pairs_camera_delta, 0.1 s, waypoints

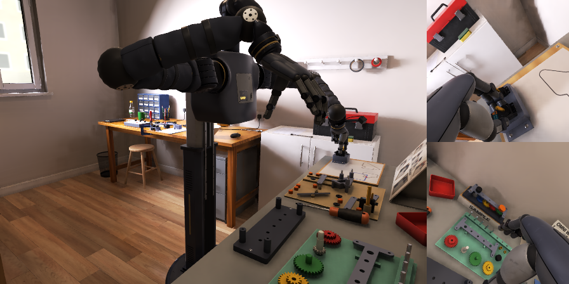R 172 -57 576, 0 97 23, 81 13 -57, 96, tips 15 -12 123, 21 106 124, 4 106 125, -13 107 122, -28 104 102. L 610 41 1265, 1 97 25, -61 20 -76, 14, tips 15 -30 124, 24 -59 125, 7 -59 126, -10 -43 56, -22 -42 51. Base. Camera 388, 0 -97 -22

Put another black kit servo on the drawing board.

R: position x=+0 y=+0 z=+0 rotation rx=-0.1 ry=+0.0 rz=+0.0 thumb thumb_x=+0 thumb_y=+0 thumb_z=+0 | L: position x=-1 y=+5 z=+2 rotation rx=+0.2 ry=+0.0 rz=+0.1 grip=-14 thumb thumb_x=+1 thumb_y=-27 thumb_z=-10 index index_x=-3 index_y=+13 index_z=-5 middle middle_x=-1 middle_y=+13 middle_z=-6 ring ring_x=+0 ring_y=+1 ring_z=+0 little little_x=+1 little_y=+0 little_z=+0 | base forward=+0 left=+0 turn_left=+0.0
